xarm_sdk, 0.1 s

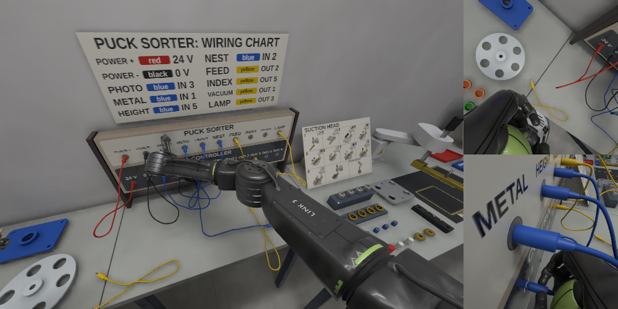R 643 -20 132, 53 6 -85, -3 -100 -9, 0, tips 15 36 106, 19 56 109, 7 45 62, -10 43 56, -22 42 51. L 348 299 327, -4 -87 -49, -37 -44 82, 14, tips 17 -26 106, 17 -68 108, 7 -44 74, -10 -40 66, -21 -39 59. Base. Head -17 36. Camera 106 -23 609, 77 -24 -59, -29 -96 0
right.set_servo_cartesian([643.0, -20.0, 131.9, -174.0, -31.6, -4.8])
right.set_gripper_position(1)
right.move_thumb(15.2, 35.6, 106.0)
right.move_index(18.6, 56.4, 109.4)
right.move_middle(6.7, 45.0, 62.4)
right.move_ring(-9.9, 43.3, 55.6)
right.move_little(-22.0, 42.3, 50.7)
left.set_servo_cartesian([347.8, 299.3, 326.8, 120.9, -17.8, -13.2])
left.set_gripper_position(125)
left.move_thumb(17.1, -26.5, 106.5)
left.move_index(17.3, -67.5, 108.0)
left.move_middle(6.6, -43.6, 73.7)
left.move_ring(-9.6, -40.1, 65.9)
left.move_little(-21.1, -39.2, 59.3)
base.move(0.0, 0.0, 0.0)
head.move(-17.0, 35.9)

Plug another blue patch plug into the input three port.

right.set_servo_cartesian([644.2, -19.0, 131.7, -174.0, -31.8, -4.7])
right.set_gripper_position(31)
right.move_thumb(15.2, 31.6, 106.0)
right.move_index(17.6, 59.4, 109.4)
right.move_middle(6.7, 45.0, 62.3)
right.move_ring(-10.0, 43.5, 55.5)
right.move_little(-21.6, 42.4, 50.6)
left.set_servo_cartesian([348.5, 299.6, 326.6, 120.9, -17.8, -13.2])
left.move_thumb(17.1, -26.4, 106.0)
left.move_index(17.2, -67.8, 108.2)
left.move_middle(6.6, -43.6, 73.8)
left.move_ring(-9.7, -40.3, 65.3)
left.move_little(-20.8, -39.0, 58.9)
base.move(0.1, 0.0, 0.0)
